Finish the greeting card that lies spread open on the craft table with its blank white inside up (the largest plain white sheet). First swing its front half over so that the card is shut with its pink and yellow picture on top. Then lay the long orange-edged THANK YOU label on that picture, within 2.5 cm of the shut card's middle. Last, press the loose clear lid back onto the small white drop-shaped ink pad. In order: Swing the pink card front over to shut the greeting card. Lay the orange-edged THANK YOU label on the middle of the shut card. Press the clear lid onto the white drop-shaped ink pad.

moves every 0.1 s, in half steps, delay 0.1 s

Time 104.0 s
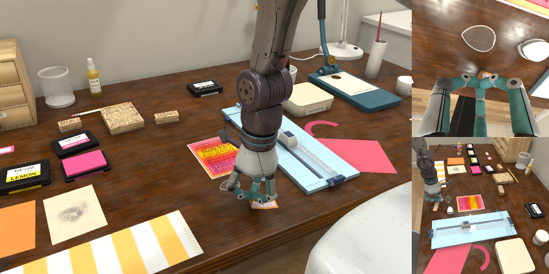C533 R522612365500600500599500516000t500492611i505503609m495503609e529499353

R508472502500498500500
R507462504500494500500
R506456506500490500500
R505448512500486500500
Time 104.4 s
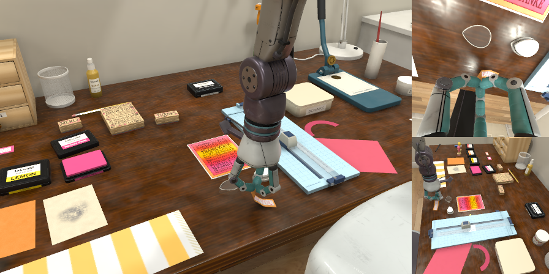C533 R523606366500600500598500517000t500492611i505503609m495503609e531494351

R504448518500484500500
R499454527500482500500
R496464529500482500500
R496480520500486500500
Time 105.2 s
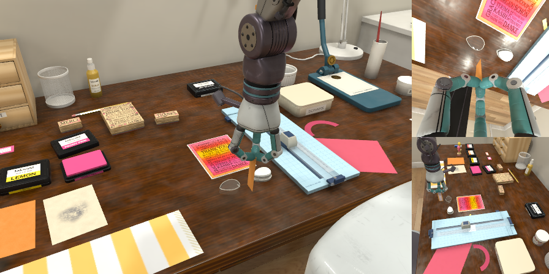C533 R523594372500600500594500534000t500492611i505503609m495503609e535486348

R480492571504494502500
R481494599505490503500
R488498607505490503500
R503504608505492503500
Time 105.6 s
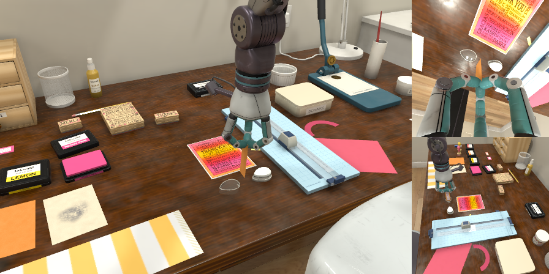C533 R520594384499600502593500537000t500492611i505503609m495503609e535491351

R517508604506494501500
R526512591508496502500
R527514576
R518516551
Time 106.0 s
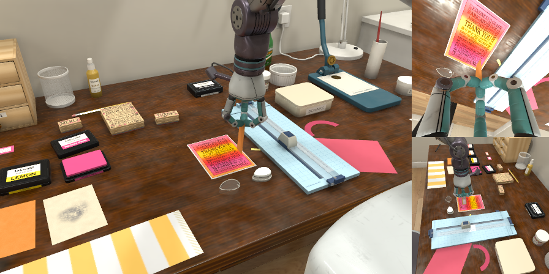C533 R521595404498600504591500541000t500492611i505503609m495503609e538503359

R504516530504500502500
R493514510
R484512496
R479508489
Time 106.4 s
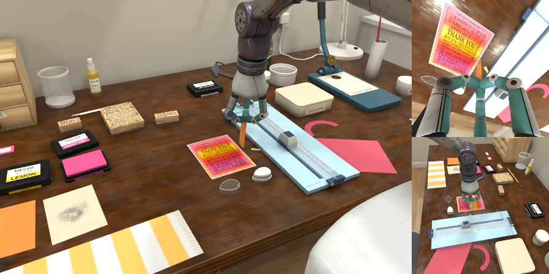C533 R523598412498600506591499541000t500492611i505503609m495503609e540512361

R475506487
R474506486
R474506486
R475506487
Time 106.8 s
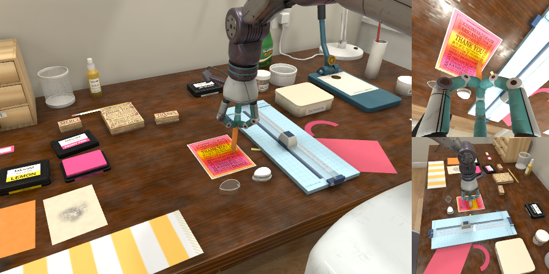C533 R518600410497600507591500542000t500492611i505503609m495503609e537513360

R477506488
R486506492
R496502495
R501500498500500500500
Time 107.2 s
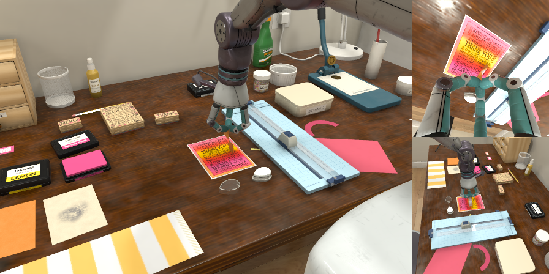C533 R513602408497600507591500541000t500492611i505503609m495503609e534514359

hold
hold
R486504492
R470512484
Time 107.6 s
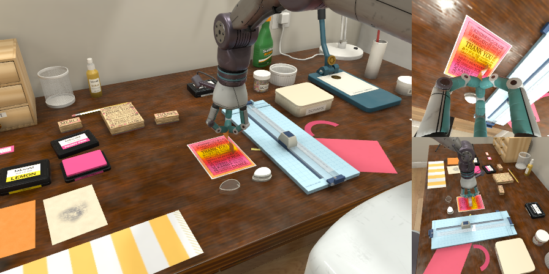C533 R513602408497600506591500541000t500492611i505503609m495503609e534514359

R468518483
R477520488
R486524492
R489526494
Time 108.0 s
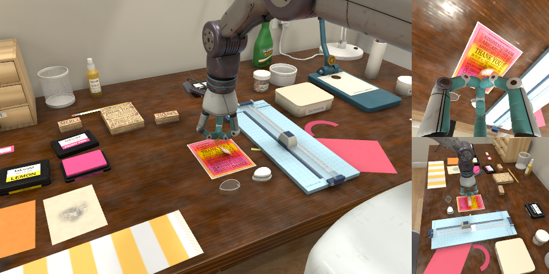C533 R507605405497600506591500542000t500492611i505503609m495503609e530517358

R492524493500500500500
R494520494
R497518496
R501516498
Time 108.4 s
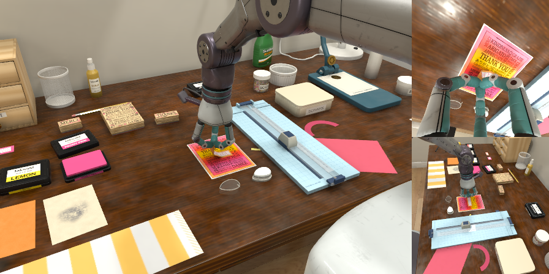C533 R505610404497600506591500542000t500492611i505503609m495503609e529521358

R501510498
hold
hold
hold
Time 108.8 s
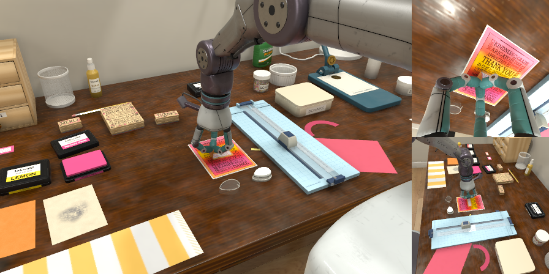C533 R504613404497600506591500542000t500492611i505503609m495503609e529524358

R509498505
R514498508
R519500510
R518500509
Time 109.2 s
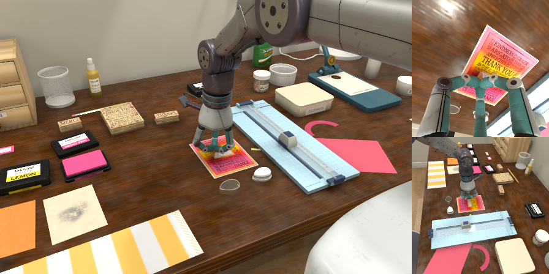C533 R506612405497600506591500542000t500492611i505503609m495503609e529524358

R512502507
hold
hold
hold
